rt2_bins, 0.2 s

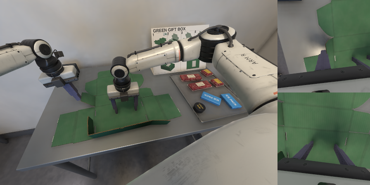R 459 -124 15, 1 0 -100, -28 -96 0, 90. L 599 77 72, 0 -11 -99, -20 -97 11, 0. Base. Head -27 47. Camera 138 -34 492, 61 -31 -73, -46 -89 0

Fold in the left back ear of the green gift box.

0 128 128 128 128 128 128 76 122 97 130 113 126 129 255 128 128 128 128 128
